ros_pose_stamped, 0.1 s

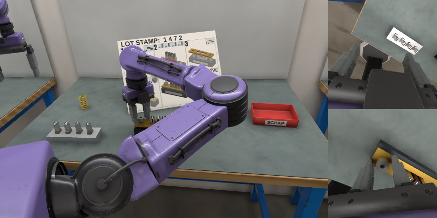R 463 -363 67, 0 1 -100, 31 -95 -1, 38. L 557 -6 249, 0 0 -100, 0 -100 0, 94. Camera -242 -290 519, 84 -19 -52, -25 -97 -5
right_pose: {position: {x: 0.4630, y: -0.3625, z: 0.0674}, orientation: {x: -0.988, y: -0.157, z: -0.002, w: 0.007}}
right_gripper: {position: 0.0379}
left_pose: {position: {x: 0.5565, y: -0.0059, z: 0.2491}, orientation: {x: 1.000, y: 0.000, z: 0.000, w: 0.000}}
left_gripper: {position: 0.0940}

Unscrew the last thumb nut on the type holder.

right_pose: {position: {x: 0.4631, y: -0.3627, z: 0.0672}, orientation: {x: -1.000, y: 0.021, z: -0.003, w: 0.006}}
left_pose: {position: {x: 0.5565, y: -0.0061, z: 0.2490}, orientation: {x: 1.000, y: 0.000, z: 0.000, w: 0.000}}
